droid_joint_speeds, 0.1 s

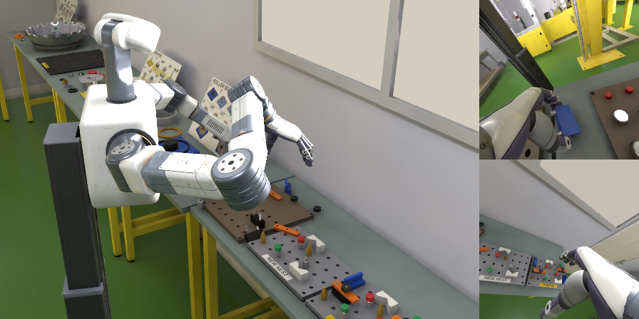R joints 108 50 -81 128 -103 93 -103, 460 -150 454, 0 0 -100, 100 0 0, 96, tips 15 -12 123, 21 106 124, 4 106 125, -13 107 122, -28 104 102. L joints 51 65 -90 70 101 -88 -141, 319 513 20, -14 19 -97, 83 56 -1, 61, tips 15 -7 124, 23 -83 125, 6 -83 125, -10 -41 58, -21 -40 53. Torso joints 886. Base. Camera 133 -1459 1126, 14 88 -44, 99 -16 -1

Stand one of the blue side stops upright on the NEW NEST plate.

[-0.04, 0.02, -0.03, 0.04, -0.05, -0.03, 0.03, 0.00, 0.000, 0.000, 0.000, 0.000, 0.000, 0.000, 0.000, 0.000, 0.000, 0.000, 0.000, 0.000, 0.000, 0.000, 0.000, 0.08, -0.16, 0.00, -0.40, 0.59, 0.03, 0.86, 0.52, 0.000, 0.000, 0.000, 0.000, 0.000, 0.000, 0.000, 0.000, 0.000, 0.001, -0.008, -0.009, -0.002, -0.007, -0.010, 0.023, 0.000, 0.000, 0.00]
